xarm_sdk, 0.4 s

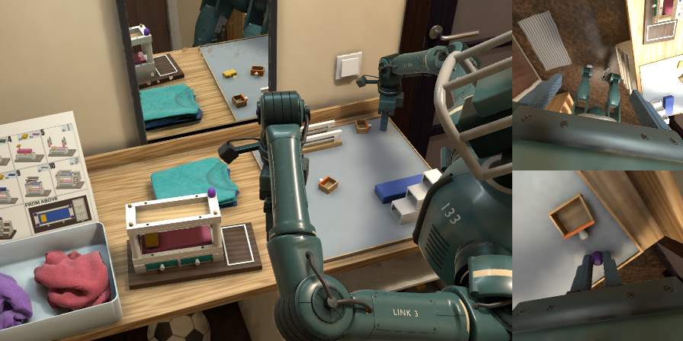R 231 -752 26, 0 0 -100, 0 -100 0, 18. L 406 95 435, 0 0 -100, 0 -100 0, 110. Base. Camera 272 872 1205, 17 -74 -65, -98 -21 -1
right.set_servo_cartesian([231.3, -752.1, 26.5, 179.8, 0.1, 0.2])
right.set_gripper_position(138)
left.set_servo_cartesian([405.7, 95.0, 434.9, 180.0, 0.0, 0.1])
left.set_gripper_position(850)
base.move(0.0, 0.0, 0.0)

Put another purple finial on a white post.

right.set_servo_cartesian([230.4, -751.8, 64.0, 179.9, 0.0, 0.2])
right.set_gripper_position(69)
left.set_servo_cartesian([405.8, 95.3, 434.6, 180.0, 0.0, 0.1])
base.move(0.2, 0.1, 0.0)
